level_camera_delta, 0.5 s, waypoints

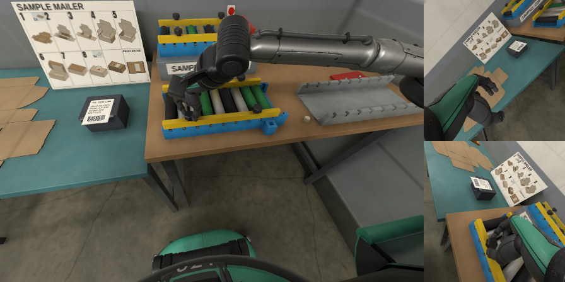R -55 300 304, 0 100 0, -77 0 64, 14, tips 14 26 125, 16 65 125, 7 45 70, -10 42 62, -22 41 56. L -586 181 22, 0 100 1, -2 1 -100, 46, tips 15 -16 124, 24 -78 126, 7 -77 125, -10 -40 66, -22 -39 59. Base. Head -10 45. Camera 1243, 2 81 58, 100 -3 0

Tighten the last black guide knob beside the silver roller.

R500500499500500500505t492498500i508503500r500500500l500500500 L500499500500500500499t500499500i500500500m500500500r500500500l500500499 B500500500 E499500
